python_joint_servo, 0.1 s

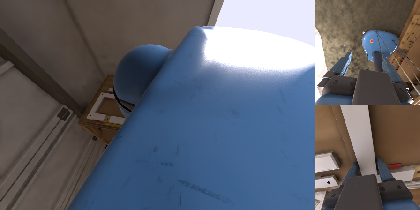R joints 72 7 88 0 -95 -162, 205 -594 843, 0 -1 -100, 100 0 0, 57. L joints 3 -44 141 0 -97 -3, 174 220 924, 0 0 -100, 0 -100 0, 94. Torso joints 768. Base. Head -80 56. Camera 42 -70 1682, 10 -55 -83, -98 -18 0
right.servo_j([1.252, 0.114, 1.544, -0.001, -1.651, -2.827])
right.gripper.move(0.057)
left.servo_j([0.047, -0.770, 2.463, 0.001, -1.692, -0.044])
left.gripper.move(0.094)
torso.move(0.768)
base.move(0.000, 0.000, 0.000)
head.move(-1.394, 0.978)

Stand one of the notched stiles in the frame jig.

right.servo_j([1.248, 0.111, 1.603, -0.001, -1.708, -2.823])
left.servo_j([0.049, -0.770, 2.463, 0.002, -1.692, -0.046])
head.move(-1.392, 0.978)
